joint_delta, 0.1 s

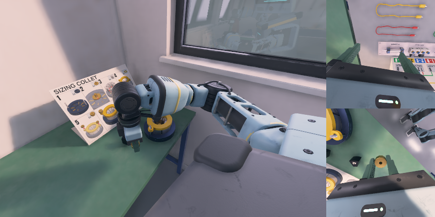R joints 97 45 -71 117 83 -102 5, 438 -195 141, 0 1 -100, -90 44 0, 31. L joints 16 114 10 86 114 -93 0, 408 581 306, 0 0 -100, 0 100 0, 110. Torso joints 437. Base. Head -45 38. Camera 158 -61 541, 56 -56 -62, -71 -71 0

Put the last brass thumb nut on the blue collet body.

R507540508458501503294469 B500500500
